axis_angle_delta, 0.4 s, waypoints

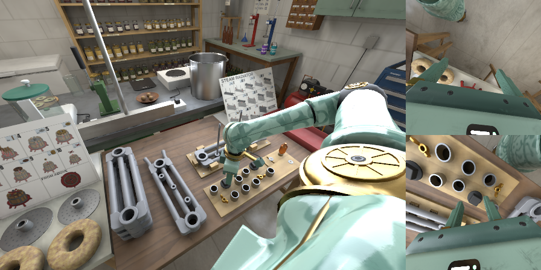R 311 -394 65, 0 0 -100, -43 90 0, 46. L 298 399 289, -1 -1 -100, -1 100 -1, 110. Base. Head -46 40. Camera 137 -61 580, 53 -55 -65, -72 -69 0

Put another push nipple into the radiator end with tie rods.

right position: 2.0 6.0 -0.9; rotation: 0.99 0.02 0.13 0.3; gripper: 4.6
left position: 0.0 0.0 0.0
